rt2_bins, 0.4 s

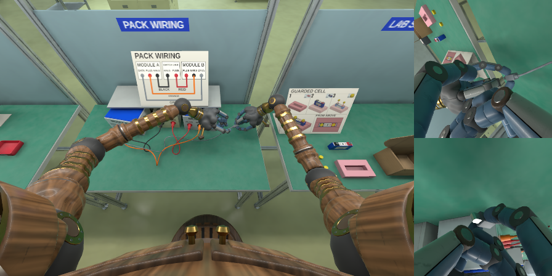R 739 -200 86, 12 56 -82, -45 77 45, 0, tips 0 34 114, 16 0 180, -1 -8 139, -15 0 180. L 646 -112 183, 3 -80 -59, -34 55 -76, 0, tips 0 -35 114, 25 0 179, -1 8 139, -25 0 179. Base. Head 0 56. Camera 109 -1 877, 55 0 -83, 0 -100 0

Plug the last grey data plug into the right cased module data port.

0 110 124 149 140 72 123 255 128 128 128 128 128 128 128 128 128 128 128 128 128 128 128 128 128 128 255 128 128 128 128 128 128 128 128 128 128 128 128 128 128 128 128 128
